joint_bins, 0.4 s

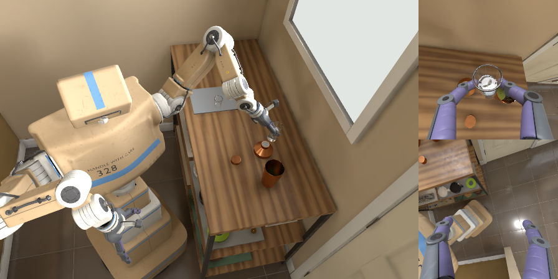R joints 135 24 -93 91 -84 40 -148, 385 -128 1216, 11 28 -95, 70 -71 -13, 126, tips 0 -74 146, 0 74 147. L joints 2 134 3 125 -68 -4 -69, 354 571 1153, 41 51 -76, 88 -43 19, 35, tips 0 26 145, 0 -26 146. Torso joints 524. Base. Camera 748 -217 2182, -41 42 -81, 65 76 7

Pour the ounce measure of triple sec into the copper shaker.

128 128 128 128 128 128 128 255 128 128 128 128 128 128 84 120 152 137 164 96 119 40 128 128 128 128 128 128 128 128 128 128
